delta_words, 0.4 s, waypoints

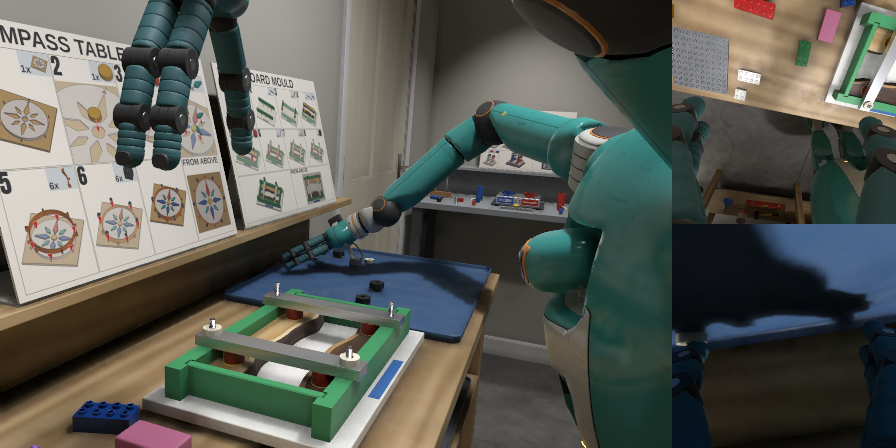R -64 328 1266, -79 55 25, -36 -10 -93, 126, tips 0 -75 145, 12 74 147, -12 75 147. L -93 19 393, 0 100 0, 20 0 98, 126, tips 0 75 145, 12 -74 147, -12 -74 147. Base. Camera 1218, 1 19 98, 100 -5 0

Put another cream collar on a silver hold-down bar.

R right 20 down 1 near 13 tipaway 0 close 1t500500500i500500500m500500500 L right 0 B500500500
